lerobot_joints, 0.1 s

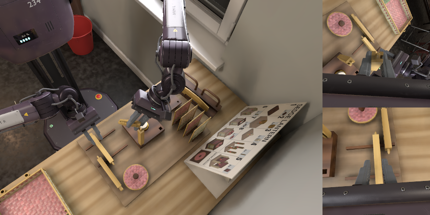R joints 36 36 -79 120 -16 -83 -84, 434 -33 80, 66 0 -76, 1 -100 0, 23. L joints 96 43 -95 87 -60 36 -77, 540 77 259, -8 -65 -75, -62 -55 55, 17. Torso joints 743. Base. Camera 786 -74 943, -31 34 -89, 64 76 7
{"right_j1.pos": 36.5, "right_j2.pos": 36.0, "right_j3.pos": -78.8, "right_j4.pos": 119.6, "right_j5.pos": -15.6, "right_j6.pos": -82.7, "right_j7.pos": -84.0, "right_grip.pos": 21, "left_j1.pos": 95.8, "left_j2.pos": 43.3, "left_j3.pos": -94.7, "left_j4.pos": 87.0, "left_j5.pos": -60.5, "left_j6.pos": 35.5, "left_j7.pos": -76.6, "left_grip.pos": 16, "t1.pos": 742.6, "forward.pos": 0.0, "left.pos": 0.0, "turn_left.pos": 0.0}

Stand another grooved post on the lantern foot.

{"right_j1.pos": 36.2, "right_j2.pos": 36.0, "right_j3.pos": -78.5, "right_j4.pos": 119.6, "right_j5.pos": -15.8, "right_j6.pos": -82.8, "right_j7.pos": -84.2, "right_grip.pos": 21, "left_j1.pos": 95.9, "left_j2.pos": 48.1, "left_j3.pos": -96.4, "left_j4.pos": 90.7, "left_j5.pos": -58.7, "left_j6.pos": 35.4, "left_j7.pos": -86.2, "left_grip.pos": 0, "t1.pos": 742.6, "forward.pos": 0.0, "left.pos": 0.0, "turn_left.pos": 0.0}
